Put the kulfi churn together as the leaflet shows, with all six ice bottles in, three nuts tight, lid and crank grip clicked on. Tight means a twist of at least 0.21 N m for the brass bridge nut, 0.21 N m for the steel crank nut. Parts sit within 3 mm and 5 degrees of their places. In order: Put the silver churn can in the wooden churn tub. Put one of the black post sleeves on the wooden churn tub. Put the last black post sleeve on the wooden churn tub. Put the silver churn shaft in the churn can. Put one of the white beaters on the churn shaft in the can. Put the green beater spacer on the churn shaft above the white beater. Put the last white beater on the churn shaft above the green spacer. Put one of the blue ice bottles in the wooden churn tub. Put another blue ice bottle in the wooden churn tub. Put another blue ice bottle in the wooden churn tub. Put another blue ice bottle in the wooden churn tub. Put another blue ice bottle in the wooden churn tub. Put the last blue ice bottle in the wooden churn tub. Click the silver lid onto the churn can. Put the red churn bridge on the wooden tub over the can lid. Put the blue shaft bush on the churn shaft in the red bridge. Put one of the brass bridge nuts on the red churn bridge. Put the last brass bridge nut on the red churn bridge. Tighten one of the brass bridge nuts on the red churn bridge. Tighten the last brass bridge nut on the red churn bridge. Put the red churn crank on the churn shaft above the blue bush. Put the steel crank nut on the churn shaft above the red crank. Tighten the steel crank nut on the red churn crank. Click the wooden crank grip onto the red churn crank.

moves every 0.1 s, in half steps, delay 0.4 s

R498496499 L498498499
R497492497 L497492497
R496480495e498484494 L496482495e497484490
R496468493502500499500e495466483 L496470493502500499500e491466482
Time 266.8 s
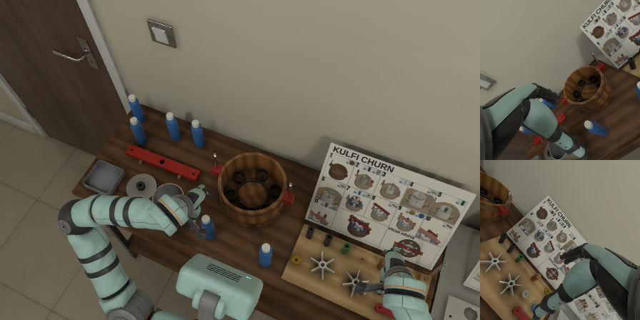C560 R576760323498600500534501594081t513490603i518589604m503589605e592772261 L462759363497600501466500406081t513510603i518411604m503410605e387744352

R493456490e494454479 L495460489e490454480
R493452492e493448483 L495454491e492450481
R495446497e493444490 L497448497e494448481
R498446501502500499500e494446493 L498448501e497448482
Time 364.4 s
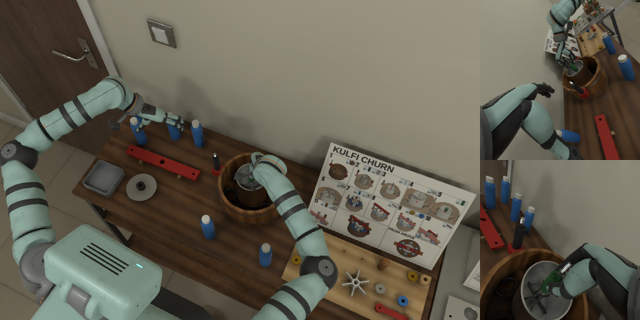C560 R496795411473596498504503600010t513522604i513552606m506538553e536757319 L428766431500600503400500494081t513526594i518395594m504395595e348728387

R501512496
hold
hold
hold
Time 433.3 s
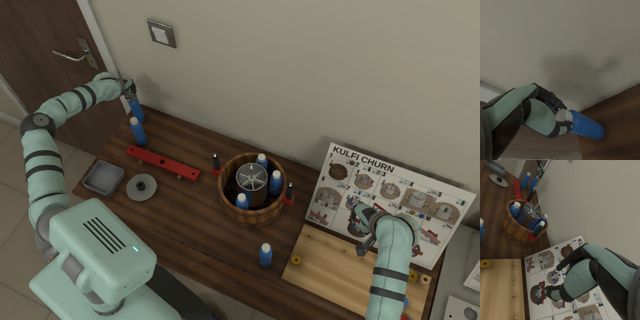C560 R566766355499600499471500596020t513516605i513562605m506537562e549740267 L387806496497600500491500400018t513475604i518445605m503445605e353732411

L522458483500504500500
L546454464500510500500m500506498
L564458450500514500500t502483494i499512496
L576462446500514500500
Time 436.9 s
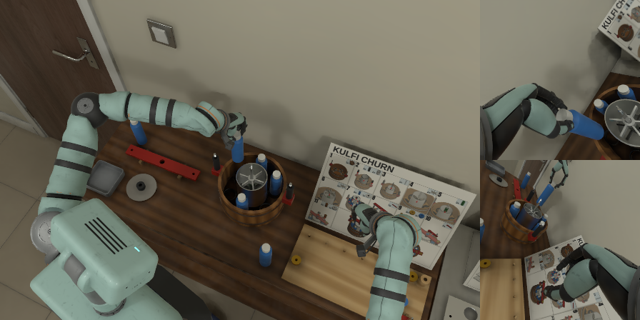C560 R566766355499600500471500596020t513516605i513562605m506537562e549740267 L485765426498600502438500421017t514475604i519445605m503445605e396710410

L498500499
L498512499
L498526501
L498536501
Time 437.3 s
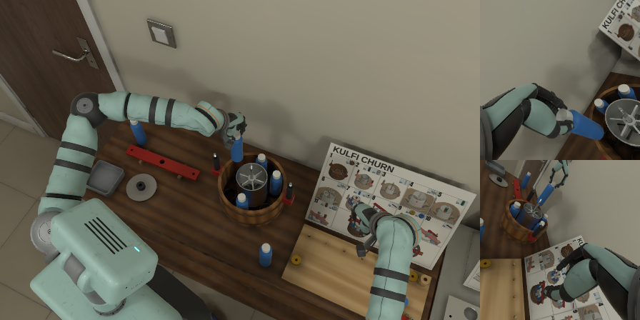C560 R566766355499600500471500596020t513516605i513562605m506537562e549740267 L485765426498600502438500421017t514475604i519445605m503445605e395710410

L496546499
L496558499e506526507
L496566499e510530505
L495568497
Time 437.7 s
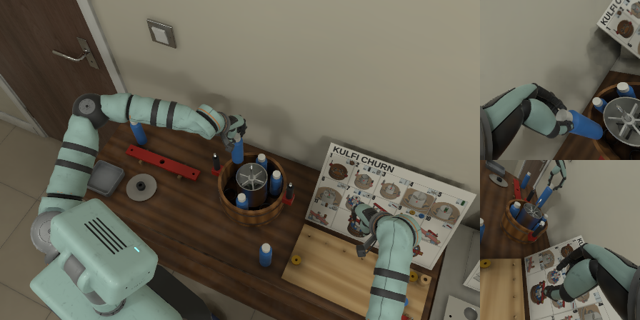C560 R566766355499600500471500596020t513516605i513562605m506537562e549740267 L485770426497600502438500421017t513475605i517445605m503445605e396712410

L493564498
L494552500
L496534501
L498516501
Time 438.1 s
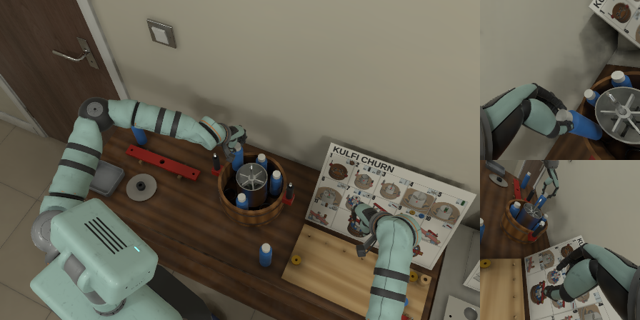C560 R566766355499600500471500596020t513516605i513562605m506537562e549740267 L485784426497600502438500421017t513475605i517445605m503445605e397718412

hold
hold
hold
hold
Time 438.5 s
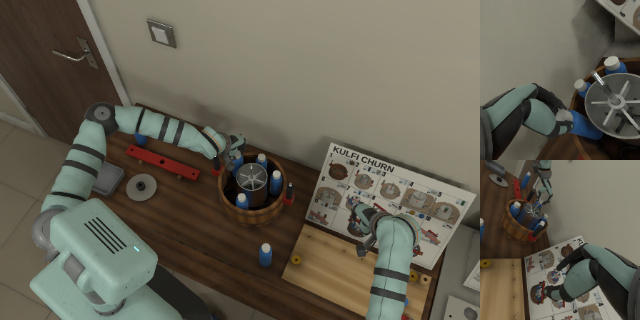C560 R566766355499600499471500596020t513516605i513562605m506537562e549740267 L485795427497600502438500421017t513475605i517445605m503445605e399724413

hold
L498500499
L499506498
L499508498
L499508498
L498506499
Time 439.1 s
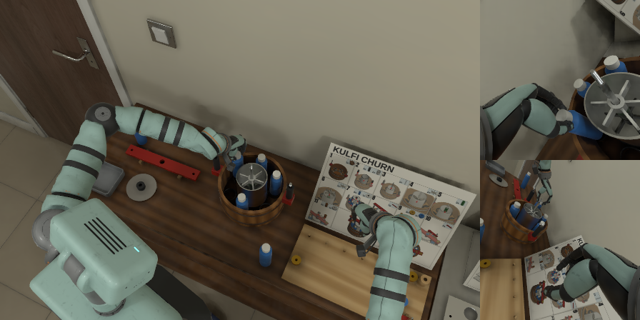C560 R566766355499600500471500596020t513516605i513562605m506537562e549740267 L485795427498600502438500421017t513475605i517445605m503445605e399725413

L498506501
L498508499501500498500
L496508499
L496506499
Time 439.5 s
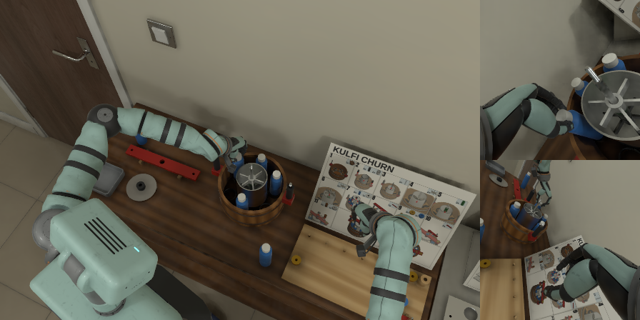C560 R566766355499600500471500596020t513516605i513562605m506537562e549740267 L485797426498600502438500421017t513475605i517445605m503445605e399726413

L495506497t500483494i500511496
L497506497
L499506496
hold
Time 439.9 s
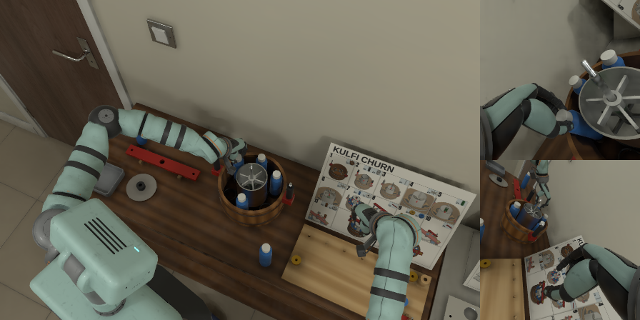C560 R566766355499600500471500596020t513516605i513562605m506537562e549740267 L485800427498600502438501421017t513475605i517445605m503445605e399728413

hold
hold
R472508496500506500500t500496500i500505500 Lt500489497i499506498m501504498
R444520496500514500500t500492500i500508500 Lt500498500i500501500m500501500
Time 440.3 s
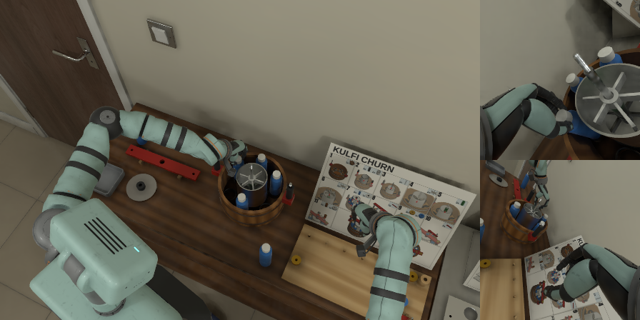C560 R566766355499600500471500596020t513516605i513562605m506537562e549739267 L485802426498600502438501421017t512475604i518446605m503445605e400729413

R424532495500522500500 Lt500501500i500499500m500499500
R411542495500526500500 L496492499t500501500i500499500m500499500
R407544496500526500500 L496470499502502499500t500502500i500498500m500498500
R406546499501526502500 L496446499502506499500t500502500i500498500m500497500
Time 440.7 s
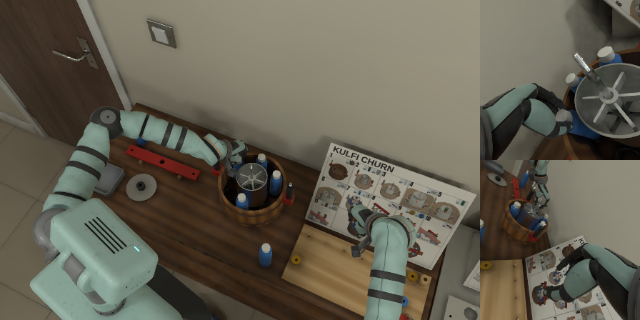C560 R561769355499600499477500597025t513513605i513566605m505537562e549740263 L485802426498600502438501421018t512476605i518445605m503445605e400729413

R404546499501526502500 L488432501500516500500t500508500i500493500m500493500
R402544500501526502500 L476426503498526501500t501509500i500492500m500492500
R400542500500526500500 L462434505500532500500e440466503
R402540500500526500500 L448444507500534500500
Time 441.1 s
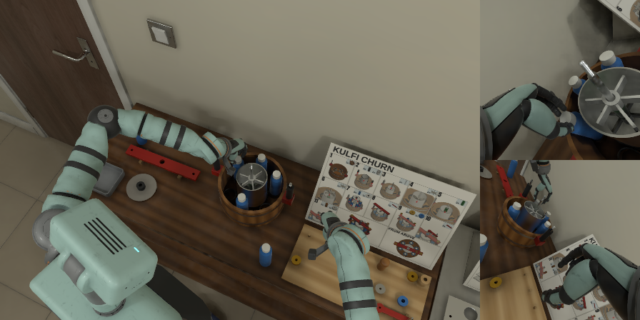C560 R544778354500600499494501600032t512509605i513569605m505537562e548740258 L485798426499600503437501422022t512478605i518443605m503443605e399728413

R412536499501524502500 L436456509498534501500m501499500
R424534497501522502500 L428462509498534501500
R445524497500518500500 L421466507498534501500
R462512499500512500500 L415466502499534502500
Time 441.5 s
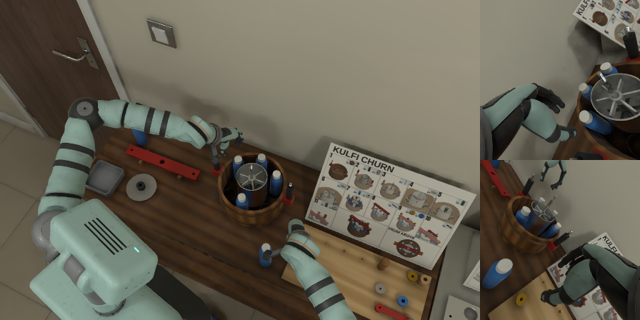C560 R520789354499600500517500599032t513509605i513570605m505537562e549746264 L478782427499600503421502439039t513487605i518435605m503435605e385719414

R480504497 L413470503501534502500
R493500498 L412476505498534501500
L410476506498534501500
L411474508499534502500
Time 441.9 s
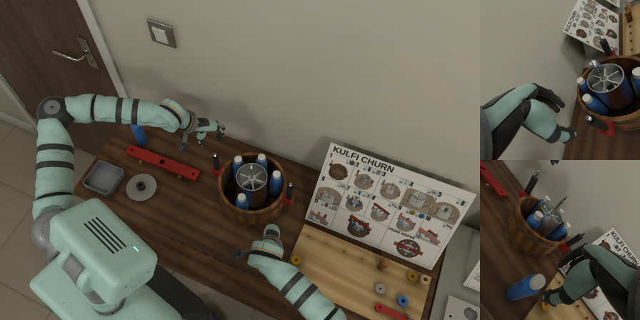C560 R508795354499600500529500596032t513509605i513570605m505537562e548751272 L463775429500600503409501458040t513487605i518435605m504435605e371717413

L419476507499530502500
L430480504499526502500
L447484503499520502500
L463486501498514501500
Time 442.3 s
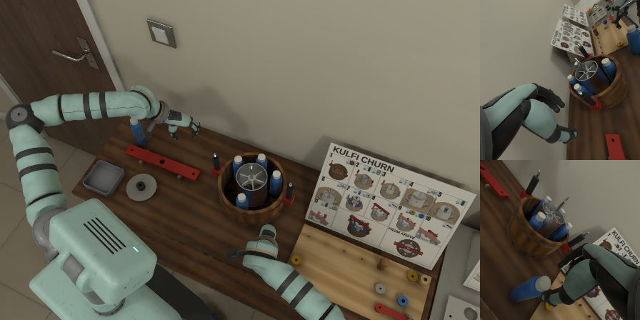C560 R506796354499600500530500595032t513509605i513570605m505537562e548753274 L442769430501600503401501486040t513487605i518435605m504435605e348718406

L481492499
hold
hold
hold
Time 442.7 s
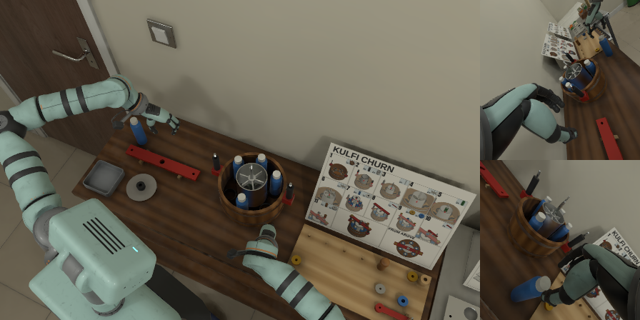C560 R506796354499600500530500595032t513509605i513570605m505537562e548753274 L430766431501600503400501501040t513487605i518435605m504435605e342718402

hold
hold
R501498496
L501496496
hold
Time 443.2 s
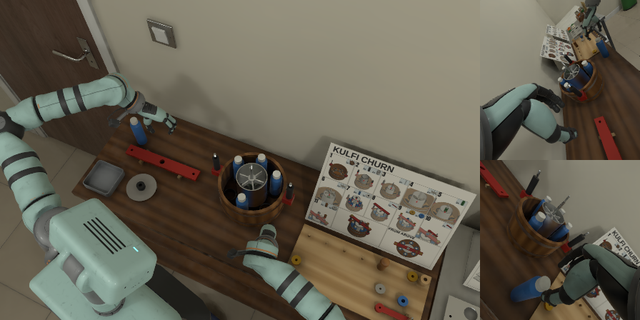C560 R507796354499600500530500595032t513509605i513570605m505537562e548753274 L429766431501600502400501502040t513487605i518435605m504435605e340717401

hold
hold
Ri500502501m500500501 L499498498
Rt500495500i501506501m499501510
Rt500489500i503511501m498508527
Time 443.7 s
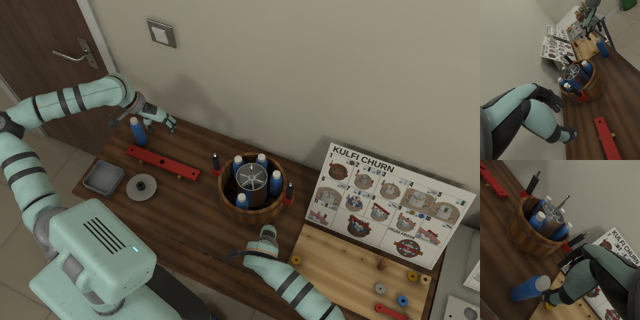C560 R507796354499600500530500595032t513509605i513570605m505537562e548753274 L429766431501600502400500502040t513487605i518435605m504435605e340717401

Rt500484499i504513499m498532539
Rt500485498i504513498m499550532
Rm500538517
Rm501523502
Rm500511499
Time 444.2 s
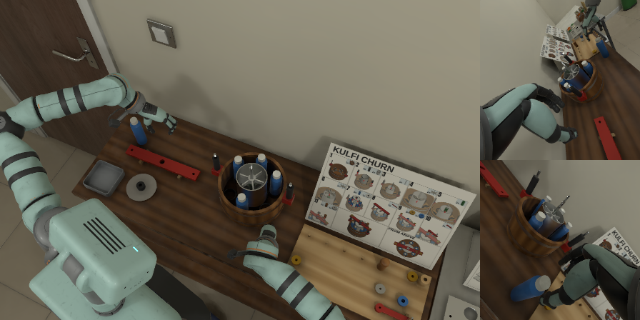C560 R507796354499600500530500595044t512502605i515579606m504539581e548753274 L429766431501600502400500502040t513487605i518435605m504435605e340717401

hold
hold
hold
R499518496t500510502i500493501m500495500
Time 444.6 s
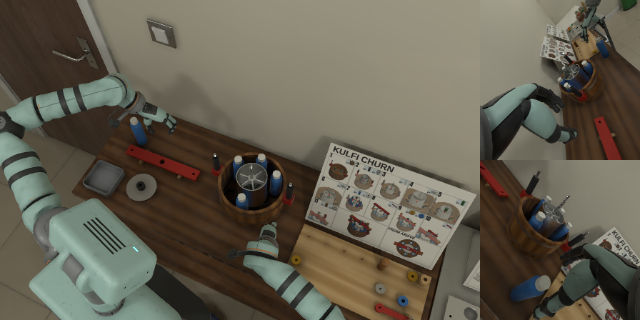C560 R507796354499600500530500595081t512490603i518589604m504584606e548753274 L429766431501600502400500502040t513487605i518435605m504435605e340717401

R499536496t500516502i500487501m500489500
R499536496t500516501i500486500m500488500
R499530496t500512500i500488500m500488500
R499516498t500510500i500489500m500488500
